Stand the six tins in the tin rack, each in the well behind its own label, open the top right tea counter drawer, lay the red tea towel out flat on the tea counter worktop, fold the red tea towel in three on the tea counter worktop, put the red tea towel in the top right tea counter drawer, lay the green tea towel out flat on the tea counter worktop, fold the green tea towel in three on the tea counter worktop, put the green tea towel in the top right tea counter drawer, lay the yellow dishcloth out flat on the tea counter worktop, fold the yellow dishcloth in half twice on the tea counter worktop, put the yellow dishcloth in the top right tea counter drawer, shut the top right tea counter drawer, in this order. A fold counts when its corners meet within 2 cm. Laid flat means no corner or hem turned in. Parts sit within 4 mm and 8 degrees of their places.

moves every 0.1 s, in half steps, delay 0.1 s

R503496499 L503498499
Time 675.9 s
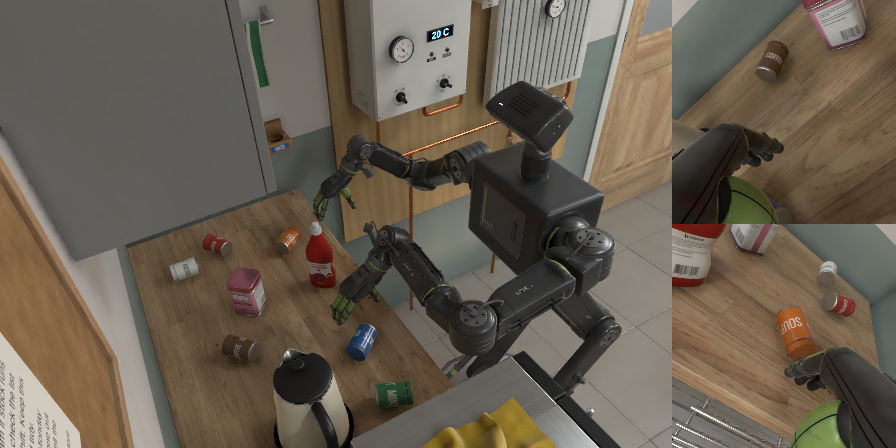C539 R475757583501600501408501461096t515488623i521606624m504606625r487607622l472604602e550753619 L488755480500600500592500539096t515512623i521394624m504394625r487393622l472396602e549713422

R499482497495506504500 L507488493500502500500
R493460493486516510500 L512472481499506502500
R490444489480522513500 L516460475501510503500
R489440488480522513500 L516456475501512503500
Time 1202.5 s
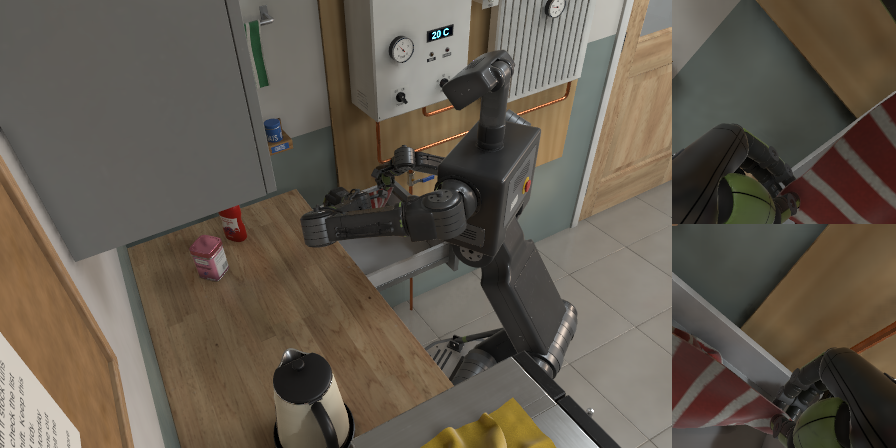C539 R517777633501600508450494587000t516545622i521558625m504557625r487553622l473555609e595760631 L475776610475591533542541419000t517457623i521443626m503445625r487450622l472448610e469713509

R511522483495500497500 L508522484498500499500e500506496
R507524488 L505524489497500498500
R502528497497500498500 L499526497
R501530503497500498500 L497528501498500499500
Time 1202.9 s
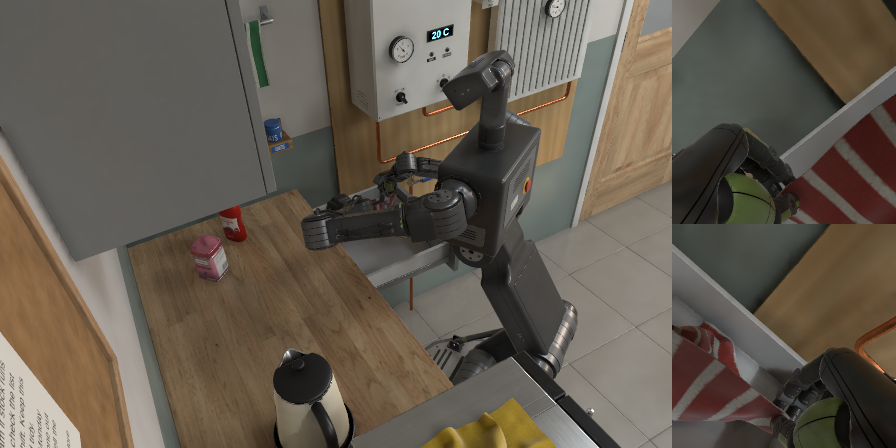C539 R519782630503600505450497587000t516545622i521558625m504557625r487553622l473555609e598761629 L476781608476592531542539418000t517457623i521443626m503445625r487450622l472448610e469715509

R499528506 L497528505498500499500
R497528508498500499500 L495526508497500498500
R497528512497500498500 L493522512
R494526517497500498500 L493522515498500499500
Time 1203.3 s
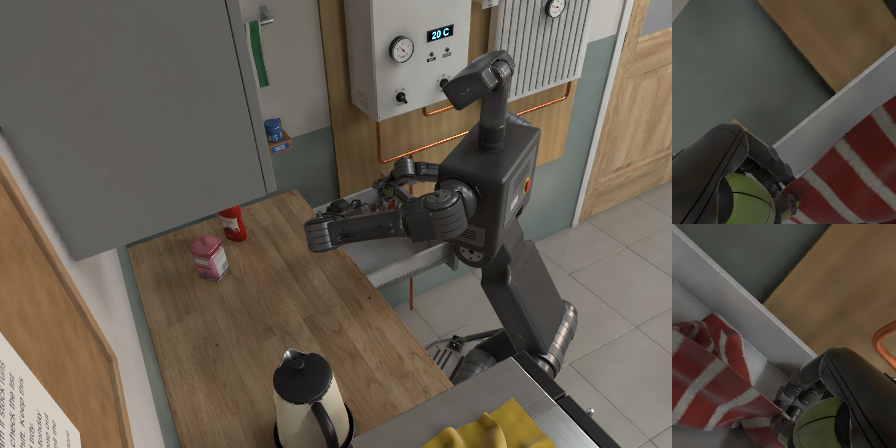C539 R518789632505600503450500587000t516545622i521558625m504557625r487553622l473555609e599762628 L475788610478593530542537417000t517457623i521443626m503445625r487450622l472448610e471719511

R492522521497500498500 L491522518496500500500
R491520522 L490518520
R495510516 L494510513e504498519
Le500494507
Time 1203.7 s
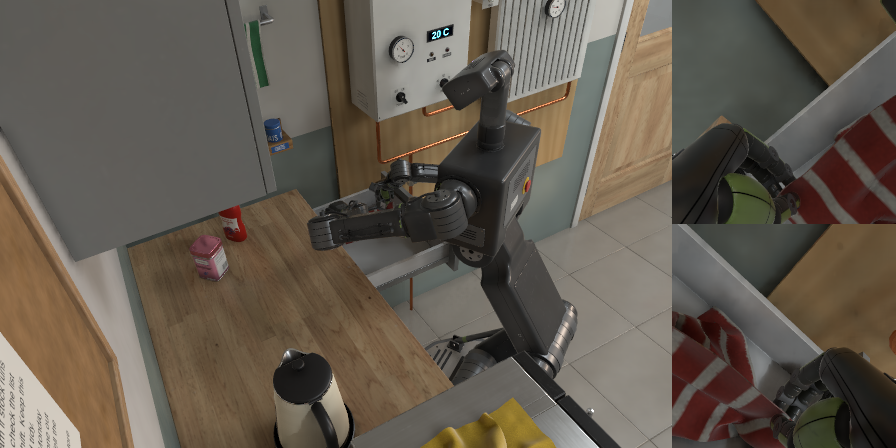C539 R516794636506600501450502587000t516545622i521558625m504557625r487553622l473555609e599762629 L474792614478594528542535416000t517457623i521443626m503445625r487450622l472448610e472720515

L499496497
hold
hold
R501468498507498504500 L500466496508498503500
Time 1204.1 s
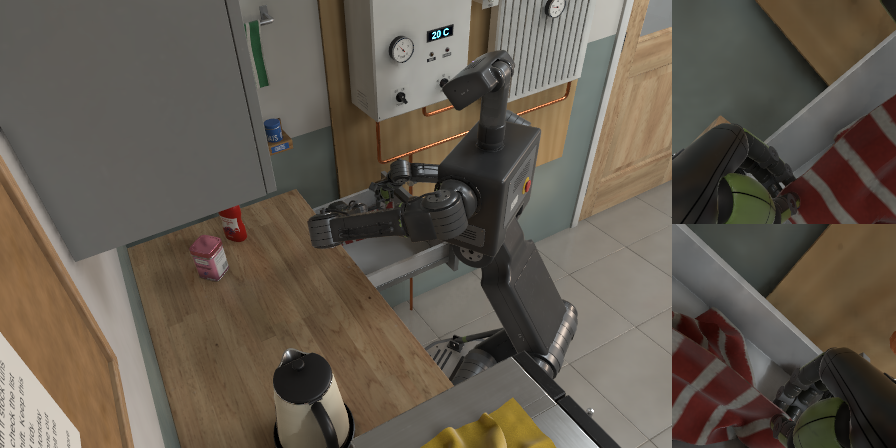C539 R516793636506600502450501587000t516545622i521558625m504557625r487553622l473555609e599762629 L474792614478593528542535416000t517457623i521443626m503445625r487450622l472448610e472720515

R500436496515496510500 L503434492516496508500
R500422493520496513500 L502422489521494511500
R497426489520496513500e489488514 L503426488521494511500e491490473
R493428489520492513500e487486518 L502428485520492513500e492488479
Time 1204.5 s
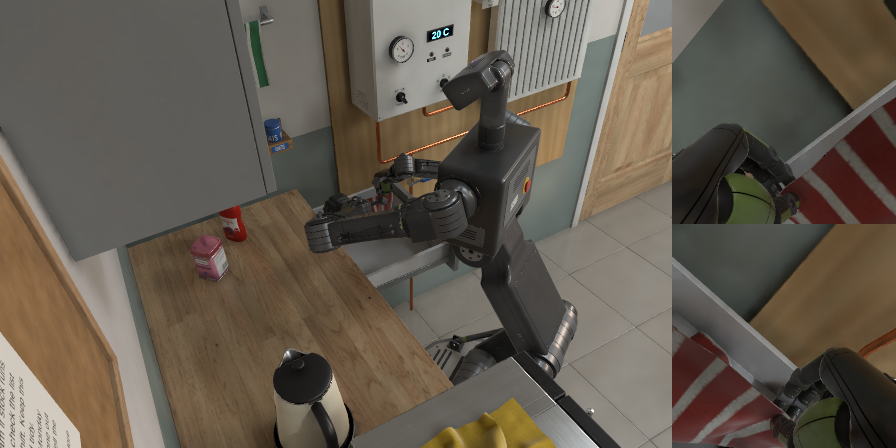C539 R515779635497599514448486584000t516545622i521558625m504557625r487553622l473555609e598760631 L474777612471587539543548424000t517457623i521443626m503445625r487450622l472448610e470718509

R491432487518490513500e484488514 L502432482518490513500
R486434482516488512500e479490511 L500438474516488512500
R479436477516486512500 L495438466516486512500
R471436470516484512500 L490440456516484512500
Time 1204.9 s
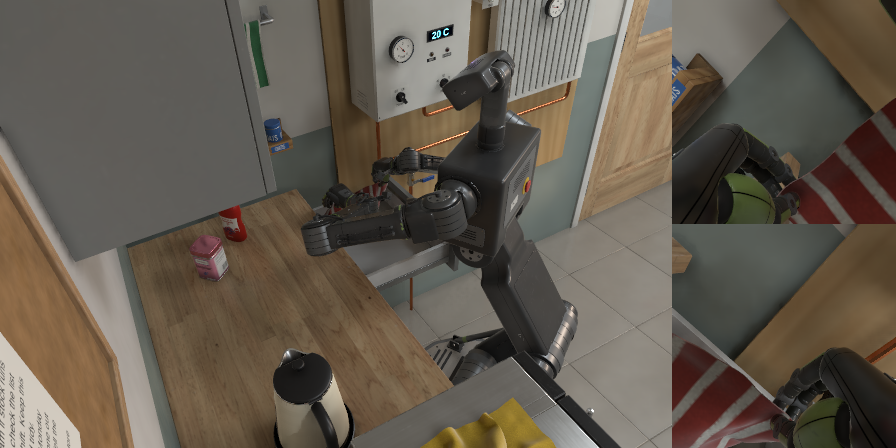C539 R511765632486595526443470577000t516545622i521558625m504557624r487553622l473555609e594757633 L473763607459579546544562434000t517457623i521443626m503445625r487450622l472448610e469717504

R468438468516484512500 L487444449516484512500
R466438467516484512500 L485444448518484513500e496496462
R466438467516484512500 L482444449515484514500e496492465
R468438473516484512500 L483444452515484514500e497492467
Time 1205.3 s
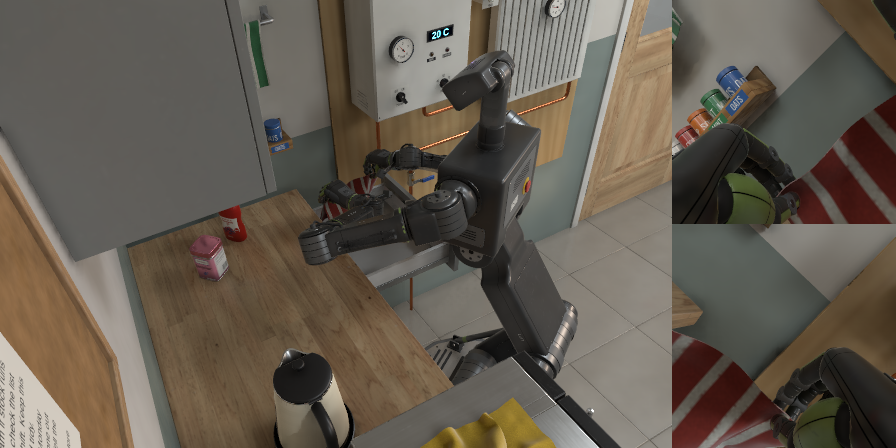C539 R503751626474590535438457565000t516545622i521558625m504557624r487553622l473555609e585755633 L468751596446568549544573448000t517457623i521443626m503445625r487450622l472448610e468716496

R470438476516484512500 L485442455516484512500e496490469
R471438479511486512500 L488438459514486511500e497486475
R469436481508486510500 L490436463511488512500e498484477
R470434484507484511500 L489436465507488511500e497480479
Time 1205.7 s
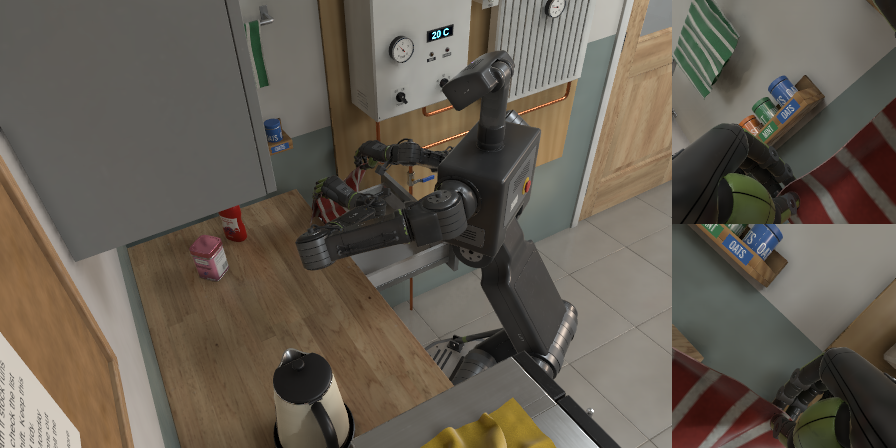C539 R496738622463584540435446554000t516545622i521558625m504557624r487553622l473555609e577751634 L465738588436558550542581460000t517457623i521443626m503445625r487450622l472448610e467713490

R470434484507484511500 L486434465508488510500e498480477
R473434483507484511500 L488432467508488510500e498478480
R473434483507484511500 L489432469508488510500e498476485
R478434486507484511500 L492432476508488510500e496476491
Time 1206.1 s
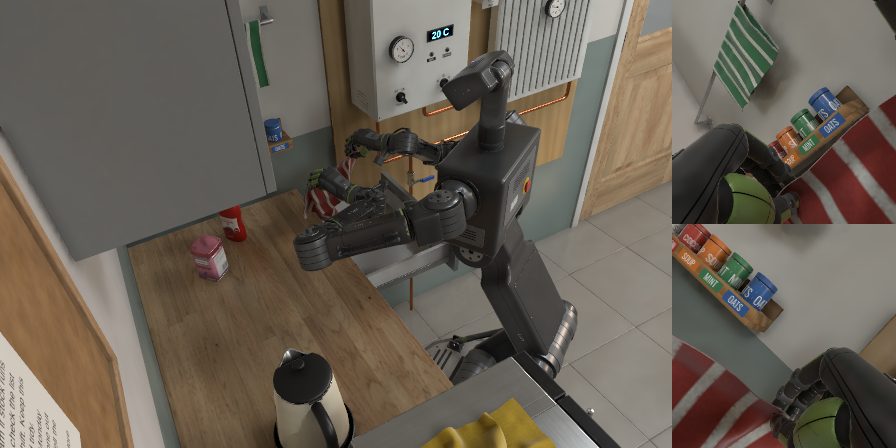C539 R488724618452578539434438543000t516545622i521558625m504557624r487553622l473555609e570745636 L461723580427550547540586469000t516457623i521443626m503445625r487450622l472448610e467708485

R483432489505486510500 L493430481508490510500e498474496
R488430493505488510500 L496428488507492511500
R492430495505490510500 L497430493507492511500
R493430496505492510500 L498428496506494509500
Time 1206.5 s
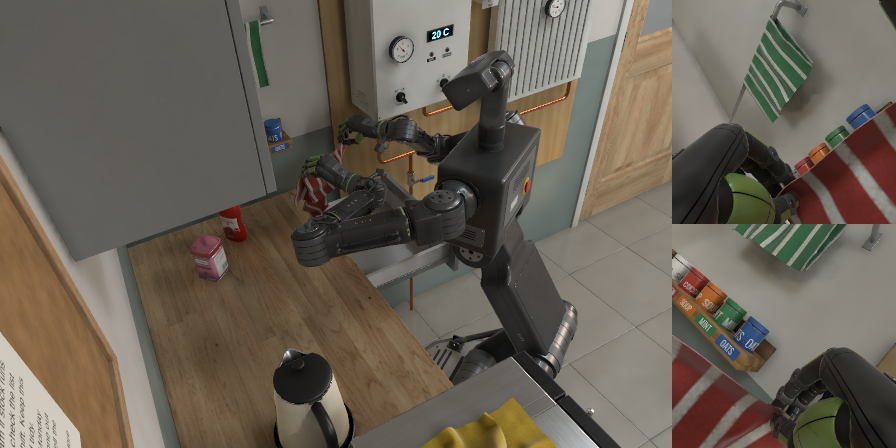C539 R484709616443573537435432534000t515545622i521558625m504557624r487553622l473555609e564739637 L459708577421542544535591476000t516457623i521443626m503445625r487450622l472448610e466703485

R492428497505494510500e476462508 L498426499506498509500e497468501
R494428499505496510500e476458508 L499426497507498511500e498464499
R497426501505496510500 L499424497507498511500e499468502
R499426502505494510500 L501424498506498509500
